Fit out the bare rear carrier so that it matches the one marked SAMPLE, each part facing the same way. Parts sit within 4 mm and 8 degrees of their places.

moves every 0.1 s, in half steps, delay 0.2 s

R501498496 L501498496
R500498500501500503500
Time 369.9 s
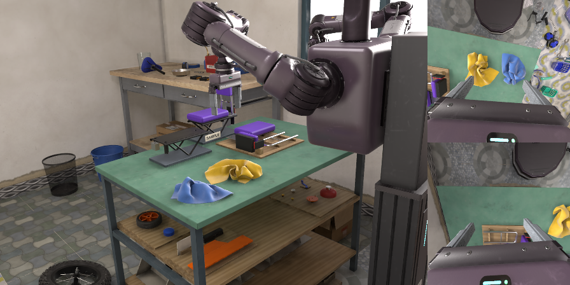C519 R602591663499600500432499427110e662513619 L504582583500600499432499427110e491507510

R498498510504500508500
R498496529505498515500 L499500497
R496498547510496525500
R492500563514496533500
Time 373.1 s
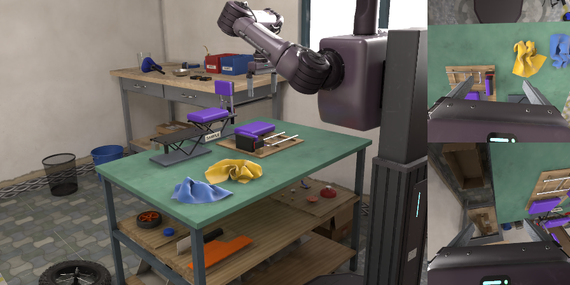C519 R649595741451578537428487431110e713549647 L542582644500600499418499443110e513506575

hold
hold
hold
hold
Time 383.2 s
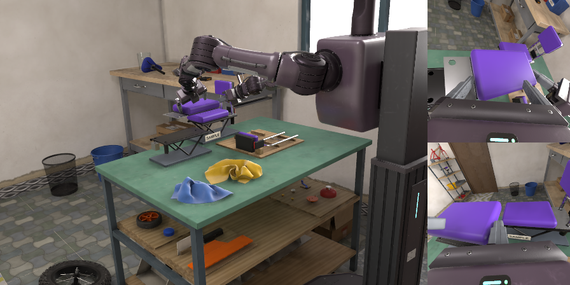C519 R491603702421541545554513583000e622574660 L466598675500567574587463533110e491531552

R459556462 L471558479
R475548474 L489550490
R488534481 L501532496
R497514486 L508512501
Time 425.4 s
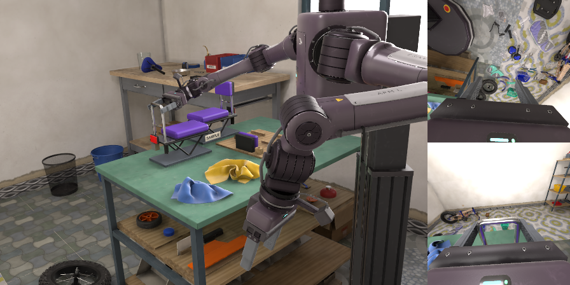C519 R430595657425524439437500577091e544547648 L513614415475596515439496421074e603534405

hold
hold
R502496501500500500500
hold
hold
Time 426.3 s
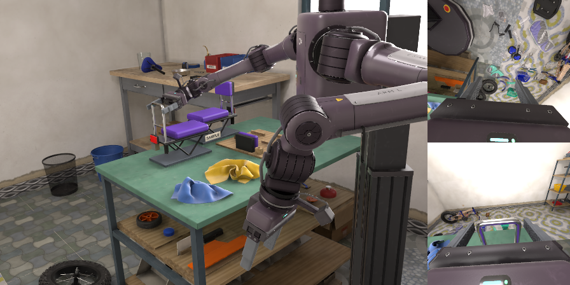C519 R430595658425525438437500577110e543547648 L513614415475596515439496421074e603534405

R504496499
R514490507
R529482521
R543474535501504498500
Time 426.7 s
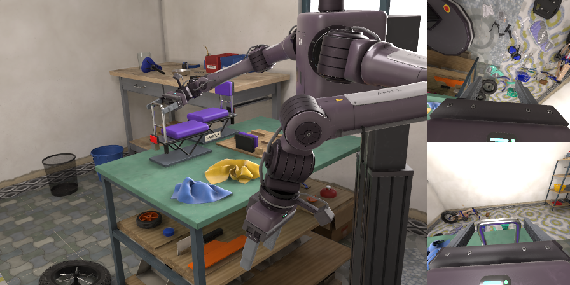C519 R431595658425525439437500577110e545546649 L512614415475596515439496421074e603534405

R554474545499510496500
R570492549498524493500
R583512547500536489460
R591520537500542487460
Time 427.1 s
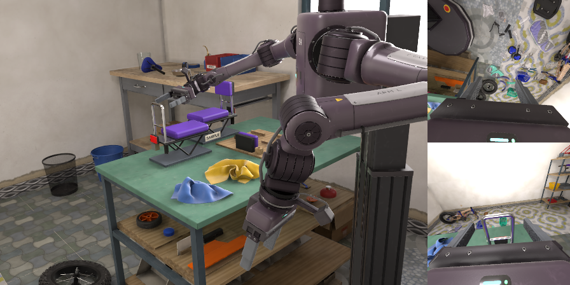C519 R443591668420527446445502583110e559541655 L512614415475596515439496421074e603534405

R590524526498542487460
R589532518498542487500
R592540516498542487467e548432498
R595542513498542487500e543444494
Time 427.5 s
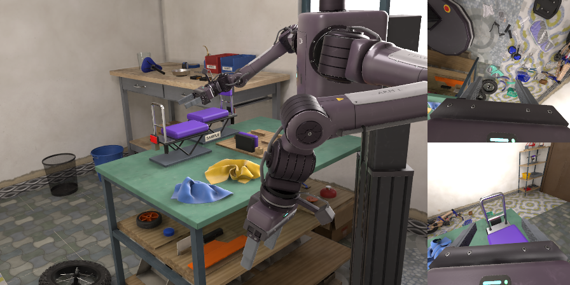C519 R463597675410536474475507596087e578526658 L513614415475596515439496421074e603534405

R596542511498540487500
R600548506498540487500
R598548506500542487500
R594548504500542487500
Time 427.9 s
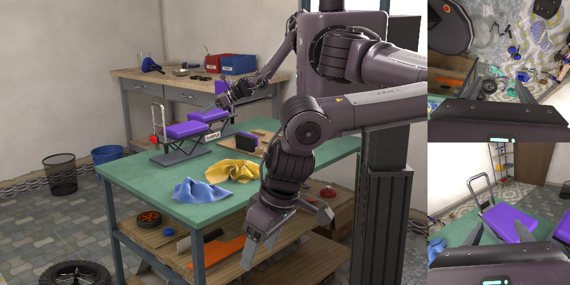C519 R484607677411545502507509599068e586514656 L513614415475596515439496421074e603534405

R594550504498540487500
R596552501498540487500
R594550498499542485500
R592550499499542485500
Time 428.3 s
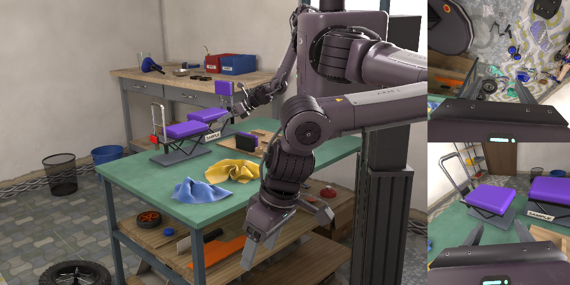C519 R505618677421554529539507592068e587511656 L512614415475596515439496421074e602534404

R589550500500542487500
R584550503500542487500
R575548504498538487500
R556540503499526491500
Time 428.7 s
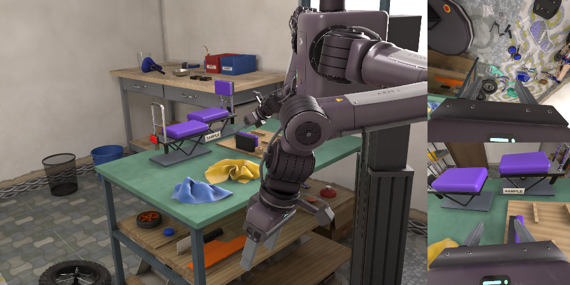C519 R525629677440562551567502575068e586514656 L513614415475596515439496421074e602534404

R533528503499514496500
R514516503
R504504501
hold
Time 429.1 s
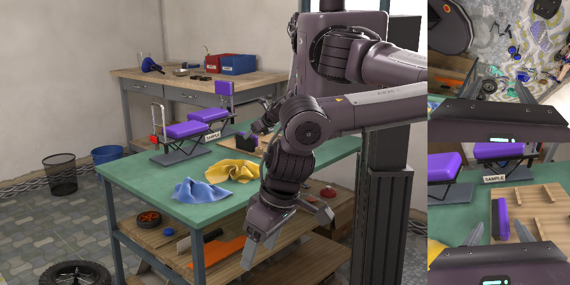C519 R533636678450564558576500565068e584517657 L513614415475596515439496421074e602534404

hold
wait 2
R499500502
hold
hold
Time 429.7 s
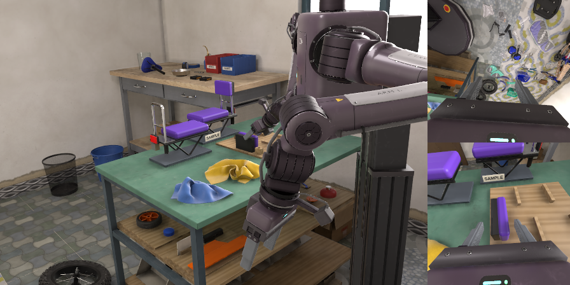C519 R533636678450565558576500565068e584518657 L513614415475596515439496421074e602534404

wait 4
R497510508
R492520516
R485526522
R482528525
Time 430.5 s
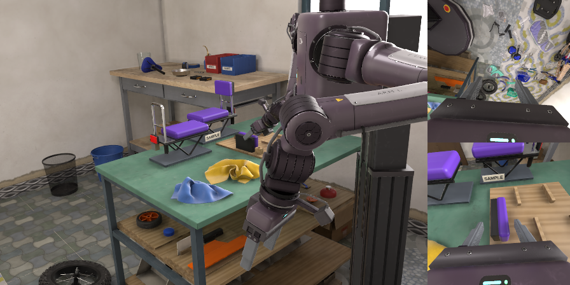C519 R532638679450564558576500565068e583520657 L513614415475596515439496421074e602534404

R485524522
R489518517
R495508509
hold
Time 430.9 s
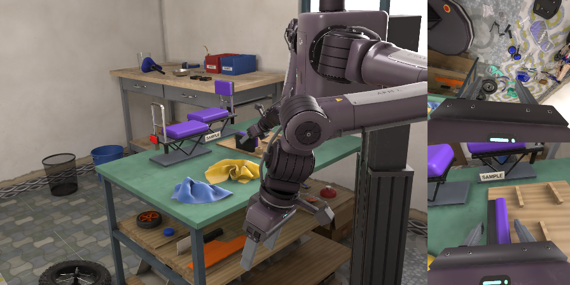C519 R529644685450565558576500565068e582525658 L512614415475596515439496421074e602534404

hold
R502498501502500501462
hold
R503500499
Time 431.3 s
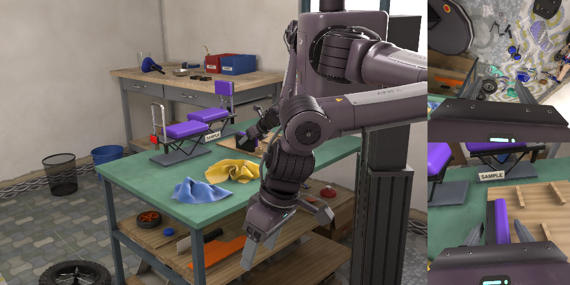C519 R528644685450564558576500565068e581525658 L513614415475596515439496421074e602534404

hold
hold
hold
hold
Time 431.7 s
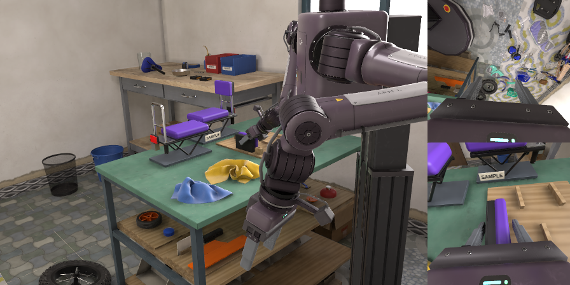C519 R528644685450564558576499565046e581526658 L513614415475596515439496421074e602534404

hold
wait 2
R501482498
R501464498
R498452499
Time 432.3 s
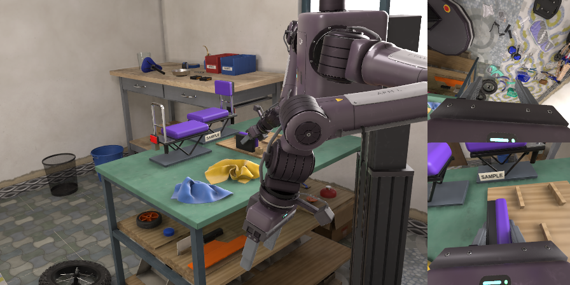C519 R528643685450564558576499565042e582524658 L512614415475596515439496421074e602534404

R494446500
R471440498
R447438494e527464491
R434438489e527476491
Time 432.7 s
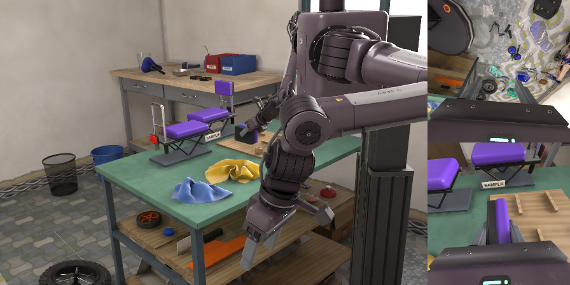C519 R525632685450564558576499565042e586515657 L513614415475596515439496421074e602534404

R426438486
R425440483
R425440483498502499500
R423440483
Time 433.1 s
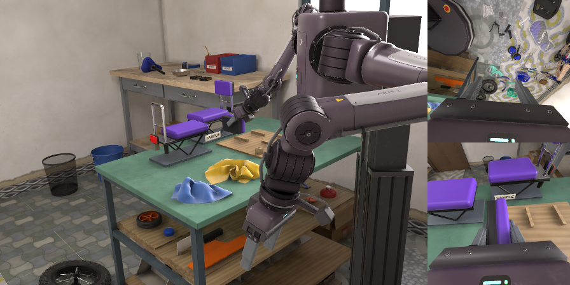C519 R509618682450564558576499565042e590511655 L512614415475596515439496421074e602535404

R422442480
R420444480
R421442478
R419442477
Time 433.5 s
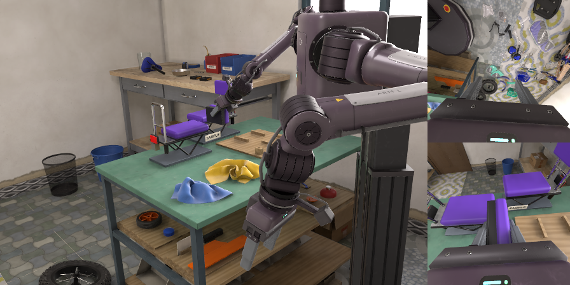C519 R491606678451565558576500565042e588516656 L512614415475596515439496421074e602535404

R418444479
R419448477
R420450475
R420448475502502501500
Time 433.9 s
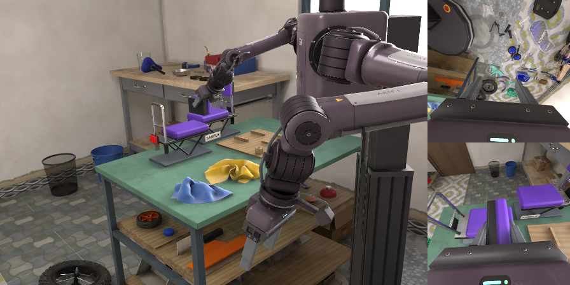C519 R472594673451565558576500565042e577526658 L512614415475596515439496421074e603535405

R420446475e413538488
R416448474
R414450473
R419458471
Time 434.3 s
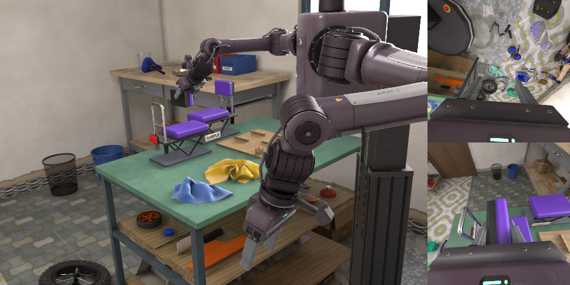C519 R453582668451564559577500564042e558535656 L512614415475596515439496421074e603535405

R427468473
R446484478
R465496485
R485500495
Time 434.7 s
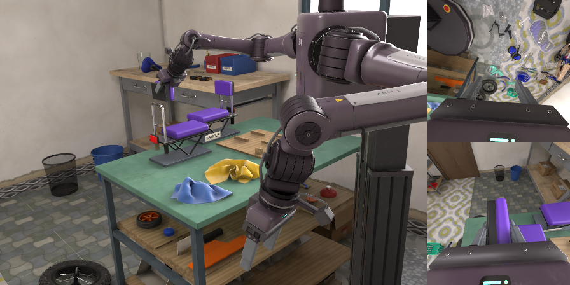C519 R437576663451564559577499564042e542538649 L512614415475596515439496421074e603535405

hold
hold
hold
hold
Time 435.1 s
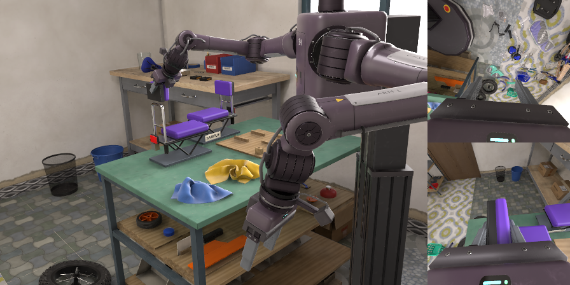C519 R435576662451564559577499564042e540539648 L513614415475596515439496421074e603535405

hold
hold
R503498499
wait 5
R504498501
hold
hold
hold
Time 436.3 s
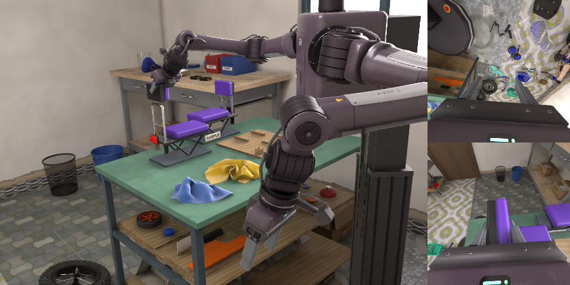C519 R435576662451564559577499564042e540539648 L512614415475596515439496421074e603535405

R504506501
R503512503
R503514503
R502514501
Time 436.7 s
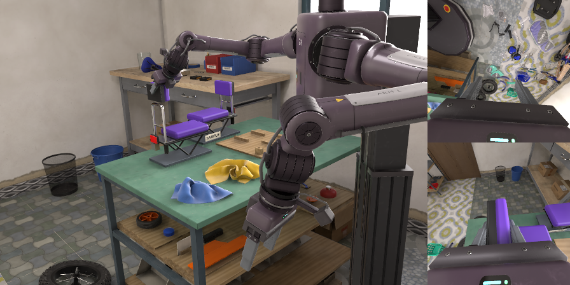C519 R435578662451564559577499564042e540539649 L512614415475596515439496421074e603535405

R502514501
R502512501
R502506501
hold
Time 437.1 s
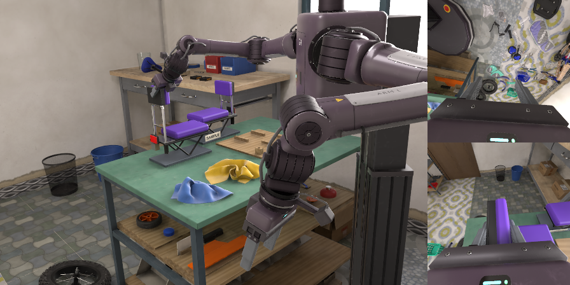C519 R435581662451564559577499564042e541540649 L512614415475596515439496421074e603535405

hold
R504512501
R504524501
R502532501
